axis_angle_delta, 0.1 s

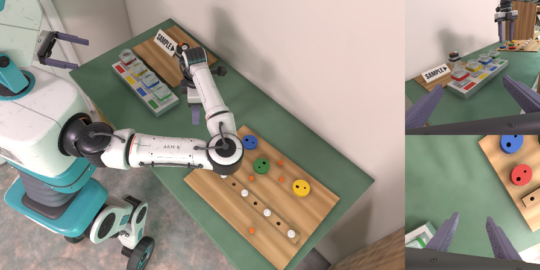R 382 -339 111, 0 1 -100, -89 -46 -1, 59. L 444 202 118, 33 -92 -21, -94 -33 0, 128. Base. Camera -199 -640 996, 48 23 -84, 43 -90 0

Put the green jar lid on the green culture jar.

right position: -0.9 -4.8 -0.6; rotation: -0.11 0.07 0.99 4.6
base: 0.0 0.0 0.0
